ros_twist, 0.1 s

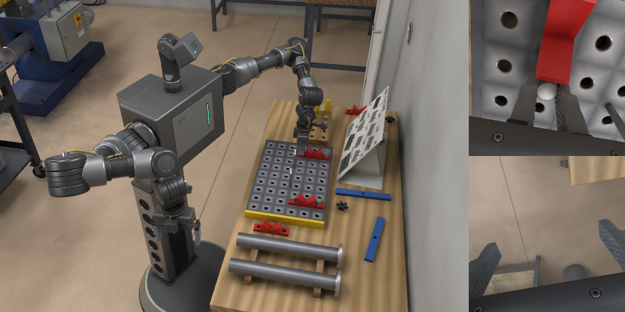R 376 -384 1172, 0 0 -100, 90 45 0, 110. L 337 468 917, 0 0 -100, 38 -92 0, 20. Base. Camera 1069 -999 2238, -47 61 -64, 81 58 -3

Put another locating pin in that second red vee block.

right_twist: {linear: {x: 0.000, y: 0.000, z: 0.000}, angular: {x: 0.00, y: 0.00, z: 0.00}}
right_gripper: {position: 0.110}
left_twist: {linear: {x: 0.001, y: 0.000, z: -0.003}, angular: {x: 0.00, y: 0.00, z: 0.00}}
left_gripper: {position: 0.035}
cmd_vel: {linear: {x: 0.000, y: 0.000}, angular: {z: 0.00}}
